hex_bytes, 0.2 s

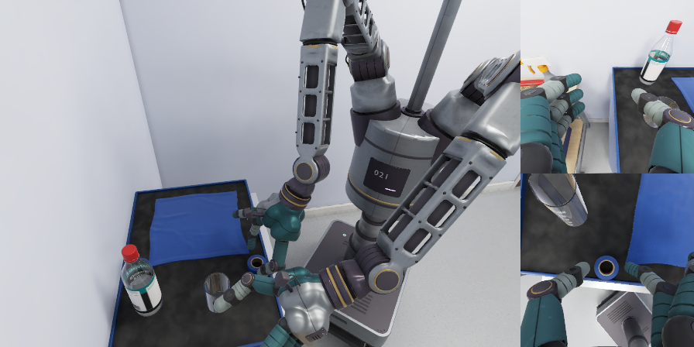R 9 784 592, -38 92 -10, -31 -2 95, 78, tips 0 -54 232, 37 165 206, 0 52 235, -37 164 206. L -55 673 304, -88 43 -19, -21 0 98, 110, tips 0 71 232, 37 -68 235, 0 -68 235, -37 -68 235. Camera 834, 1 61 79, 100 -2 0

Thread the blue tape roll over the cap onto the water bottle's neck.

7D67F88257E97D285B9C58008008008008008008008008008008008008007FF7FF800800800732800800800800800800800800800800800800
